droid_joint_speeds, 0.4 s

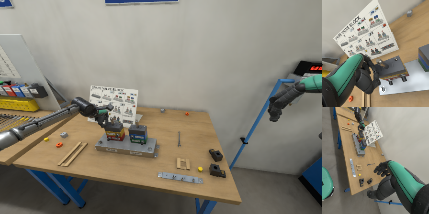R joints 96 113 -50 132 122 -84 -2, 269 -331 445, -1 0 -100, 87 50 -1, 62, tips 15 8 124, 21 85 125, 4 85 125, -13 85 122, -28 88 109. L joints 78 42 -80 71 60 -55 34, 659 251 164, -1 0 -100, -100 1 1, 0, tips 19 -36 106, 19 -57 108, 7 -44 68, -10 -40 60, -21 -39 55. Torso joints 322. Base. Camera 115 -10 602, 85 -10 -52, -11 -99 1

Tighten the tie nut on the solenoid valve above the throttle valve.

[0.00, 0.00, 0.00, 0.00, 0.00, 0.00, 0.00, 0.35, 0.000, 0.000, 0.000, 0.000, 0.000, 0.000, 0.000, 0.000, 0.000, 0.000, 0.000, 0.000, 0.000, 0.000, 0.000, -0.10, -0.24, 0.40, -0.80, 1.34, -0.15, -2.73, 1.00, -0.003, 0.014, 0.008, -0.004, -0.013, 0.007, 0.000, 0.000, -0.010, 0.000, -0.002, -0.006, -0.002, -0.002, -0.006, 0.000, 0.000, 0.000, 0.000]
